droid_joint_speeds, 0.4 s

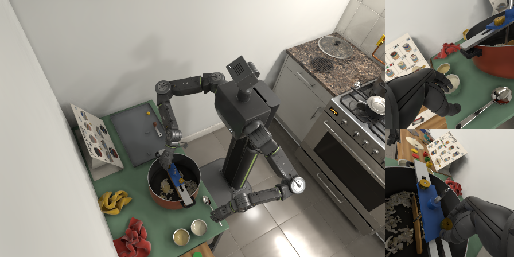R joints 78 29 -96 108 48 -57 52, 492 15 177, 0 0 -100, 78 63 0, 14, tips 13 20 104, 13 57 106, 5 37 62, -9 34 55, -18 33 50. L joints -35 50 24 125 58 -55 16, 371 357 123, 0 -24 -97, -100 0 0, 35, tips 13 -15 105, 18 -63 105, 3 -63 105, -10 -64 102, -24 -66 92. Torso joints 819. Base. Camera 820 720 1620, -33 -49 -81, -88 48 6

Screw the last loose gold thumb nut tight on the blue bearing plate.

[0.00, 0.00, 0.00, 0.00, 0.00, 0.00, 0.00, 1.00, 0.001, 0.018, -0.004, 0.002, -0.020, -0.006, 0.000, 0.000, -0.007, 0.000, -0.001, -0.006, -0.001, 0.000, -0.005, 0.00, 0.00, 0.00, 0.00, 0.00, 0.00, 0.00, 0.56, 0.000, 0.000, 0.000, 0.000, 0.000, 0.000, 0.000, 0.000, 0.000, 0.000, 0.000, 0.000, 0.000, 0.000, 0.000, 0.000, 0.000, 0.000, 0.000]
